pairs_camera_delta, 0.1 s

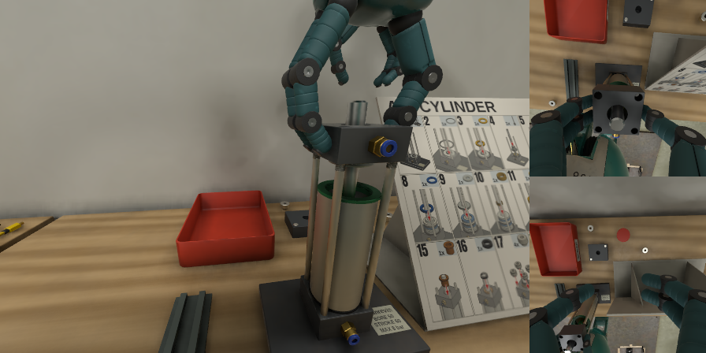R 176 -171 361, -1 95 31, 99 -4 16, 60, tips 0 -39 137, 12 38 139, -12 38 139. L 80 -38 180, 0 96 29, 99 -5 16, 54, tips 0 35 145, 12 -36 146, -12 -36 146. Base. Head -9 17. Camera 241, 0 -96 -30

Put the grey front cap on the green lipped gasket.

R: grip=+1 thumb thumb_x=+0 thumb_y=+1 thumb_z=+0 index index_x=+0 index_y=+0 index_z=+1 middle middle_x=+0 middle_y=-1 middle_z=-1 | L: position x=+0 y=+5 z=+0 grip=-15 thumb thumb_x=+0 thumb_y=-27 thumb_z=-8 index index_x=+0 index_y=+22 index_z=-5 middle middle_x=+0 middle_y=+21 middle_z=-4 | base forward=+0 left=+0 turn_left=+0.0 | head pan=-0.1 tilt=+0.0
